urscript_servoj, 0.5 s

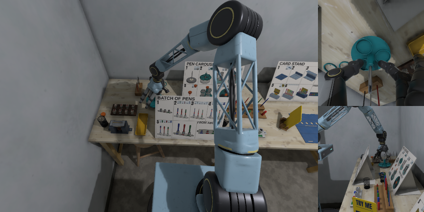R joints 1 50 32 102 -39 33 -87, 702 283 81, 7 9 -99, -77 64 0, 39, tips 0 -33 176, 30 117 163, 0 30 177, -30 117 163. Torso joints 556. Camera 13 209 898, 59 4 -81, 7 -100 0
servoj([0.0099, 0.8708, 0.5517, 1.7751, -0.6823, 0.5757, -1.5166])
rq_move(189)
set_thumb([0.000, -0.033, 0.176])
set_index([0.030, 0.117, 0.163])
set_middle([0.000, 0.030, 0.177])
set_ring([-0.030, 0.117, 0.163])
set_torso([0.556])

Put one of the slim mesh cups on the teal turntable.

servoj([0.0684, 0.7624, 0.6509, 1.7790, -0.6088, 0.6922, -1.5896])
rq_move(152)
set_thumb([0.000, -0.044, 0.176])
set_index([0.030, 0.124, 0.158])
set_middle([0.000, 0.042, 0.177])
set_ring([-0.030, 0.124, 0.158])
